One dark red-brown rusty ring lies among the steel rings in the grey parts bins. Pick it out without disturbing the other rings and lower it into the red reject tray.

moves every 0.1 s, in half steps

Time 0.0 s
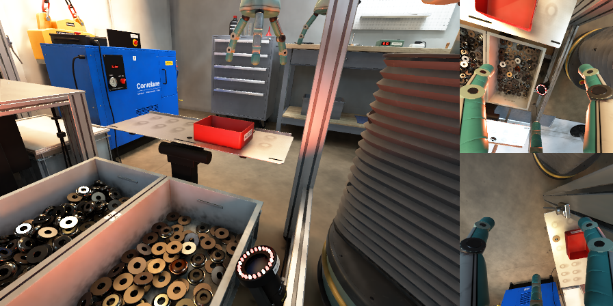C524 R585482481500600500408500460142t500418647i571541647m429541647e653432467 L516499398500600500592500540142t500582647i571459647m429459647e508464332

R504498498 L502498499t500499500i499500500m501500500
L495508494500498500500t500491500i492505500m508505500
R504498500 L480526485500496500500t500488500i490506500m510506500
R507498501 L463548473501492502500t500489500i490506500m510506500
R512496501 L448566462501488502500t500492500i491505500m509505500
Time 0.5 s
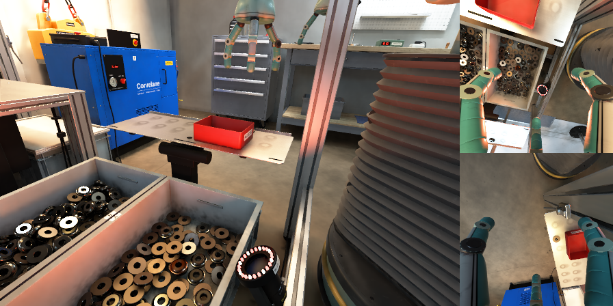C524 R585482481500600500408500460142t500418647i571541647m429541647e654432468 L512504395500600500591500542123t500570647i560465647m440465647e509464329

R515496504 L437582454502484504500t500494500i490506500m510506500
R520496504 L431592450502482504500t500495500i490506500m510506500
R521498508 L428598447502478504500t500495500i490505500m510505500
R523498507 L428602447502476504500t500493500i490506500m510506500
R526498508 L428604447504474505500t500492500i490506500m510506500
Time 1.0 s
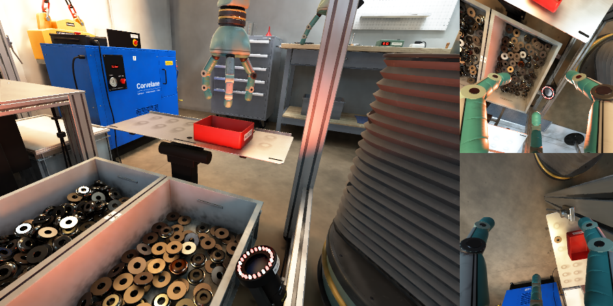C524 R588482483500600500408500460142t500418647i571541647m429541647e657432469 L498523386498600500584501555094t500560647i546474647m454474647e512459317

R528498509 L428606447502472505500t500492500i490506500m510506500
R529498511 L429608449502470505500t500492500i490506500m510506500
R531498510 L432612452502470505500t500491500i496502500m504502500
R532498512 L435614453503470507500t500491500i496502500m504502500
R531498510 L438616456503470507500t500489500
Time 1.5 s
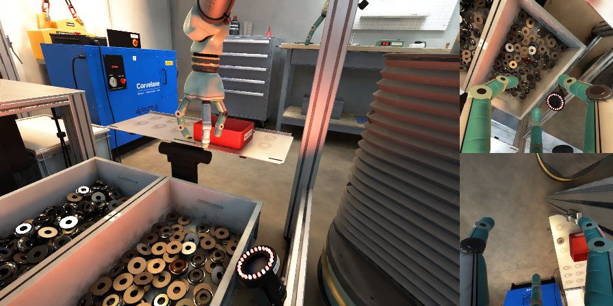C524 R594482485500600500408500460142t500418647i571541647m429541647e662432472 L484546376495600501571503570071t500547647i536479647m464479647e513459315

R532496512 L441618457502472505500t500497499i492505498m508505498
R531496510 L446620459502472505500t500486497i479512493m521512493
R529496511 L450624463502472505500t500496499i495503499m505503499
R528498509 L456626465502474505500t500498501i506497502m494497502
R526498508 L463628471502476505500
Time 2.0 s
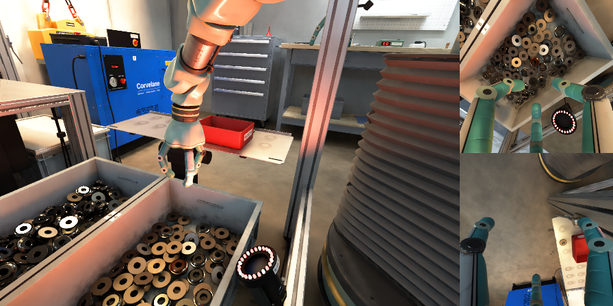C524 R599482487500600500408500460142t500418647i571541647m429541647e668432474 L473571369493600501556503583055t500539646i529483646m471483646e511469320

R524498509 L470630476502478505500t500502501
R521498508 L479626483502482504500i503498500m497498500
R519498507 L488620488502486504500
R515498504 L495604494500490504500e511582548
R512498503 L498586496
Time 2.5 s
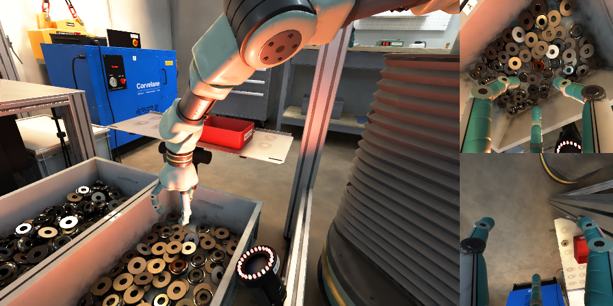C524 R603482489500600500408500460142t500418647i571541647m429541647e671432475 L470595366491600501546503589063t500540647i534480647m466480647e512486329

L500558500
R506496499
L502512499500500500500
hold
L502498499
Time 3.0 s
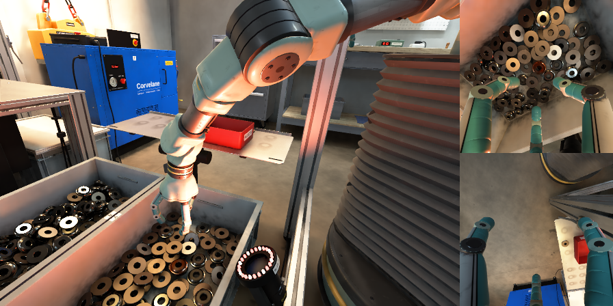C524 R603481489500600500408500460142t500418647i571541647m429541647e672431475 L469601366490599501546504589063t500540647i534480647m466480647e513492333

L502496499
hold
hold
L502494499
R504496498 L502492499
R505496498
L502492499
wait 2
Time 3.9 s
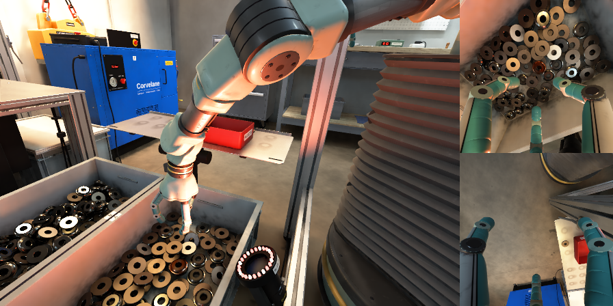C524 R604481489500600500408500460142t500418647i571541647m429541647e672431475 L469601366490600501546504589063t500540647i534480647m466480647e513492332

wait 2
R502506499e496510500 L502504499e500510504
R502520499e496526500 L502518499e500524504
R502538499e496544500 L502538499e502544504
R502556499e496560502 L503556501e502562505
R502566499e496566502 L503566501e503572507
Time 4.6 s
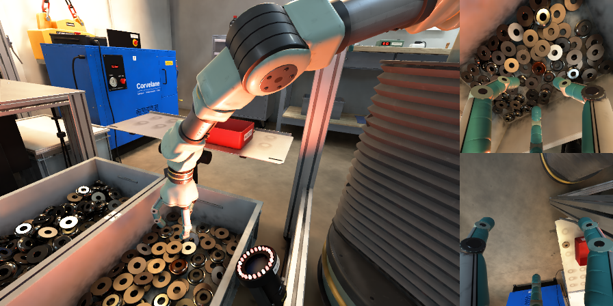C524 R603487489500600500408500460142t500418647i571541647m429541647e672437475 L469606366490599501546504589063t500540647i534480647m466480647e513497333

R503566497e496566502 L503564501e503570507
R504562498e496564502 L502558499e502566505
R504552498e496558500 L502550499e502558504
R502548499e496554500 L502548499e501556502
R502546499e495552498 L502546499e499554503
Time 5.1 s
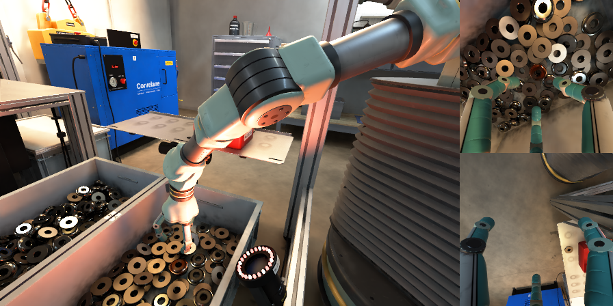C524 R604499489500600500408500460142t500418647i571541647m429541647e672449476 L470619366490600501546504589063t500540647i534480647m466480647e514509333

R502544499e494550496 L502544499e498552501
R502534499e494542496 L502532499e497540497
hold
L500504500
hold
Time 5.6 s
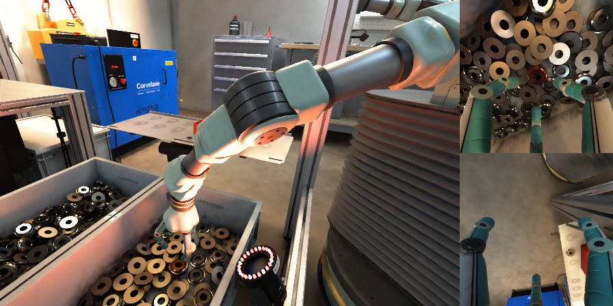C524 R603505489500600500408500460142t500418647i571541647m429541647e672456475 L470625366490600501546503589063t500540647i534480647m466480647e513516332

hold
hold
hold
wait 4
L502514499
L499534498
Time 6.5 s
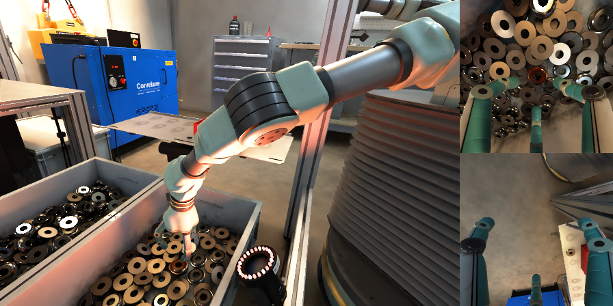C524 R603505489500600500408500460142t500418647i571541647m429541647e672456475 L469626366490599501546504589063t500540647i534480647m466480647e513517333

L497554499
L496562500
L497562499
L497558499
L500550500
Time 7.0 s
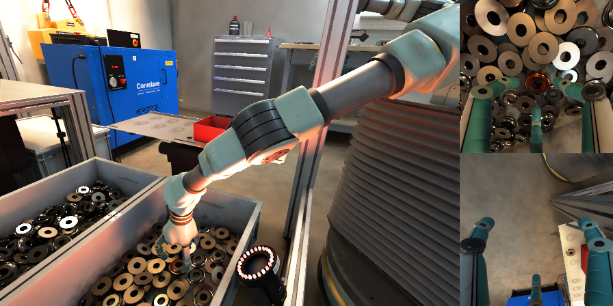C524 R603506489500600500408500460142t500418647i571541647m429541647e672456475 L469637366490600501546503589063t500540647i534480647m466480647e518529340

L500542500
L500532500
L500524500
L502514499
hold
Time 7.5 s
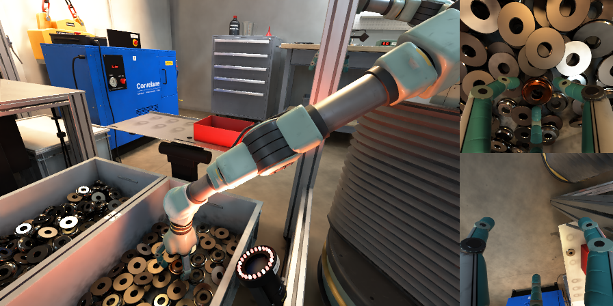C524 R603506489500600500408500460142t500418647i571541647m429541647e672456475 L468645366490600501546503589063t500540647i534480647m466480647e523538348

hold
Lt500495500i496502500m504502500
L502496499
Lt500495500i496502500m504502500
Lt500499500i496502500m504503500
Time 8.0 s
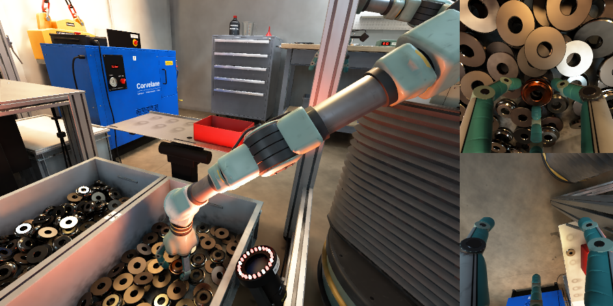C524 R603506489500600500408500460142t500418647i571541647m429541647e672456475 L468645366490600501546503589056t500536647i531482647m469482647e523539349

Li496502500m504503500
Li496503500m504503500
Li499501500m500499500
Lt500494498i494503498m506503498
Lt500488497i488506496m513507496
Lt500485495i483509493m518510493
hold
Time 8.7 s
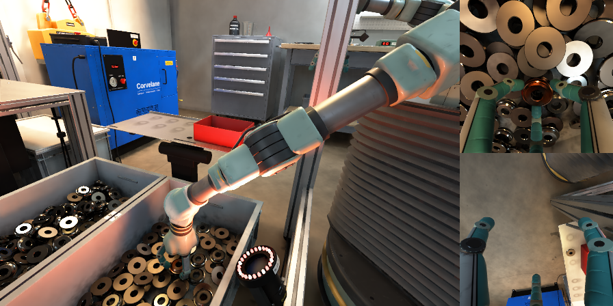C524 R603506489500600500408500460142t500418647i571541647m429541647e672456475 L468645366490600501546503589048t500533646i527484646m472484646e523539349

Lt500487496
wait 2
L502478499
L502460499
L502432499
L503410501
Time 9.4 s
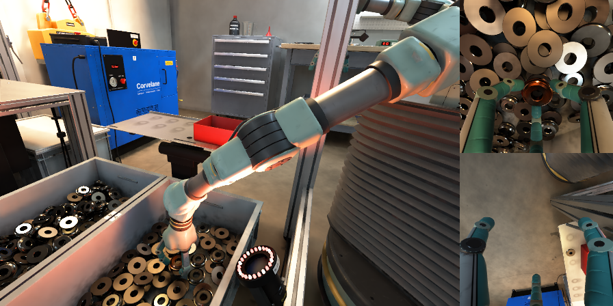C524 R603506489500600500408500460142t500418647i571541647m429541647e672456475 L468640366490599501546504589048t500533646i527484646m472484646e520533344

R504498498 L504386500
L504368500
L505356502501498497500
L505350506
L507346510
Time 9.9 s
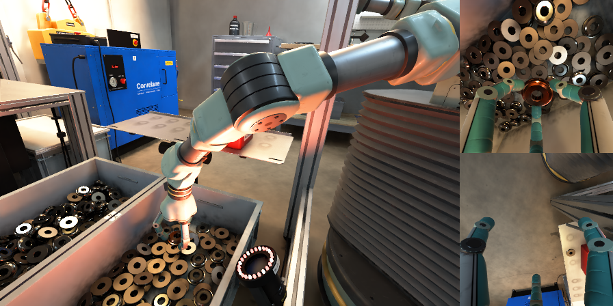C524 R604506489500600500408500460142t500418647i571541647m429541647e672456475 L468614367490600501545503589048t500533646i527484646m472484646e512510330

L508346514501498497500
L509346520500498496500
L509348525
L511350530500498496500
L512352536498496496500
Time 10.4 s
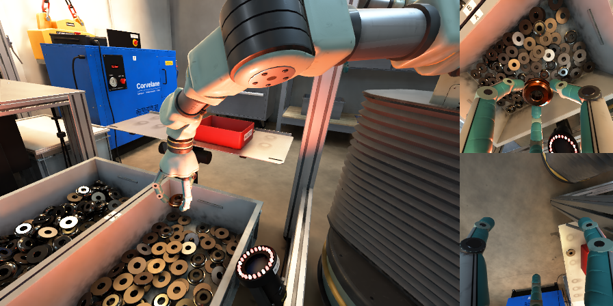C524 R603506489500600500408500460142t500418647i571541647m429541647e672456475 L470585371492600501544502590048t500533646i527484646m472484646e511492321

L516356545498496496500
L518360553500496496500
L520366563500498496500
L523372575500498496500
L529382588500498496500
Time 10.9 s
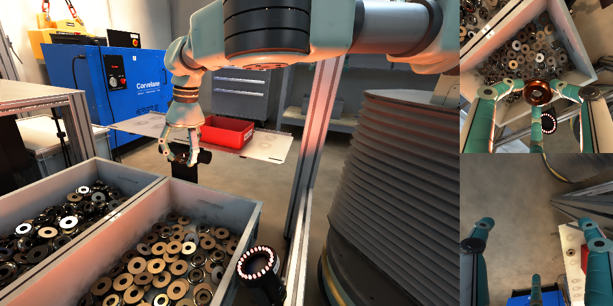C524 R603506489500600500408500460142t500418647i571541647m429541647e672456475 L473558383495600501543501590048t500533646i527484646m472484646e511488321

L532392600500496496500
L535406611498496496500
L537418620498496496500
L541434629498498496500
L542446632500498496500
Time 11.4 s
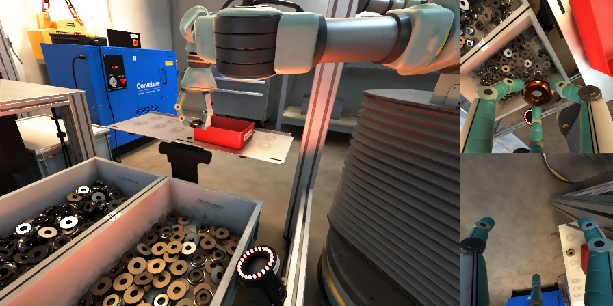C524 R603506489500600500408500460142t500418647i571541647m429541647e672456475 L480542406498600500541501591048t500533646i527484646m472484646e507493338

L545462638
L544472640499498498500
L545484642499498498500e514490641
L544492640e522486635
L540500631e527484628
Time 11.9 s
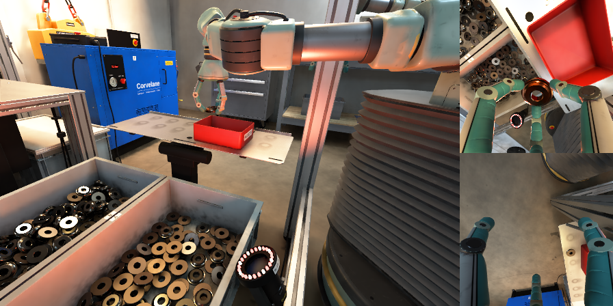C524 R603506489500600500408500460142t500418647i571541647m429541647e672456475 L488539434500600500540500592048t500533646i527484646m472484646e508492365

L537502620e532486619
L532504600
L527504580
L519502551
L510500526
